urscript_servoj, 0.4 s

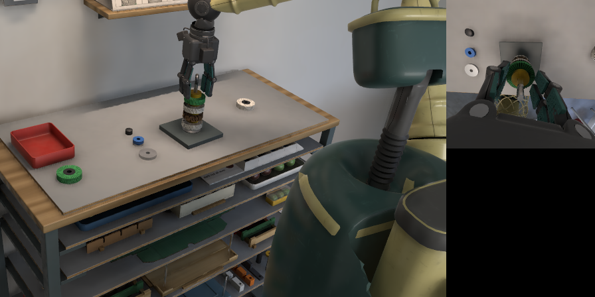R joints 146 10 47 98 -33 -67 53, 671 63 149, 0 0 -100, 0 -100 0, 52. Torso joints 455. Camera -475 659 756, 73 -45 -52, -46 -88 12
servoj([2.5476, 0.1766, 0.8179, 1.7055, -0.5823, -1.1767, 0.9233])
rq_move(137)
set_torso([0.455])

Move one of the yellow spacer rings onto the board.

servoj([2.5478, 0.1752, 0.8187, 1.7054, -0.5815, -1.1761, 0.9243])
rq_move(197)
